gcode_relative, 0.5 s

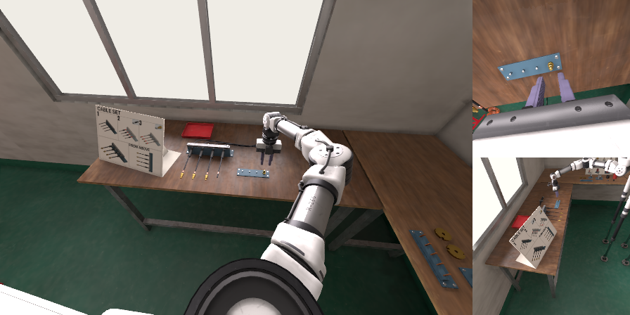R 852 7 847, -16 -1 -99, 13 -99 -1, 27. Base. Camera 249 18 1477, 68 16 -71, 23 -97 0

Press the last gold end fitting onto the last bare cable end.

G91 G1 X0.6 Y-0.7 Z-7.4 A0.0 B0.3 C-0.2 S27.0
